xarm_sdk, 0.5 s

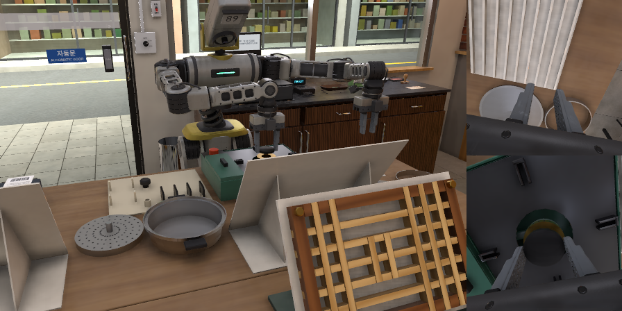R 412 53 108, 0 0 -100, 7 100 0, 57. L 474 416 154, 1 0 -100, 1 100 0, 30. Base. Camera 1559 -443 564, -89 29 -36, 31 95 -1
right.set_servo_cartesian([411.9, 52.7, 108.0, 179.8, 0.0, 176.2])
right.set_gripper_position(439)
left.set_servo_cartesian([474.5, 415.6, 154.1, -179.8, 0.3, 179.3])
left.set_gripper_position(234)
base.move(0.0, 0.0, 0.0)

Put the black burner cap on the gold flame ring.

right.set_servo_cartesian([412.0, 52.7, 101.7, 179.8, 0.0, 176.3])
right.set_gripper_position(402)
left.set_servo_cartesian([474.4, 415.6, 154.2, -179.8, 0.3, 179.3])
